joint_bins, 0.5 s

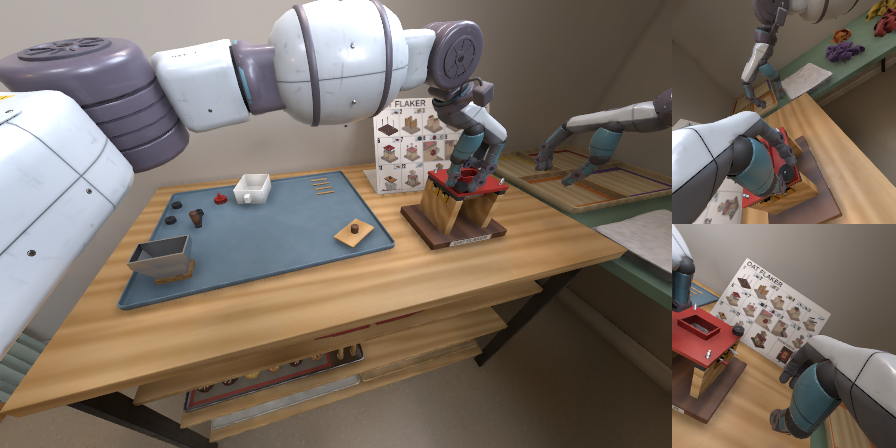R joints 138 89 -87 100 90 -61 7, 704 -590 166, 11 5 -99, 99 11 11, 45, tips 22 25 153, 29 90 155, 6 91 154. L joints 138 4 -87 84 100 -58 3, 676 -335 167, 0 0 -100, -20 98 0, 0, tips 6 -43 153, 39 -70 155, 9 -54 87. Torso joints 280. Camera 263 -9 401, 78 -8 -62, -11 -99 0

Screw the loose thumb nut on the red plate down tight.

128 128 128 128 128 128 128 97 128 128 128 128 128 128 128 128 128 128 128 128 128 128 128 128 33 141 138 128 116 119 128 128 128 128 128
